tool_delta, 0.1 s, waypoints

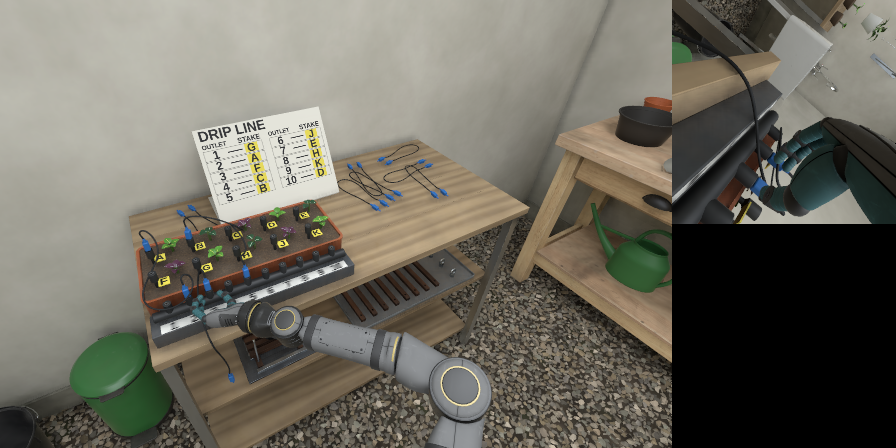R -273 619 508, -52 14 84, -85 1 -53, 27, tips 13 20 104, 18 59 105, 4 60 106. Base. Camera 1544, 0 63 78, 100 0 0

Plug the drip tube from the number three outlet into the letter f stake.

R511500426502512500502t500498500i500501500m500499499 B500500500
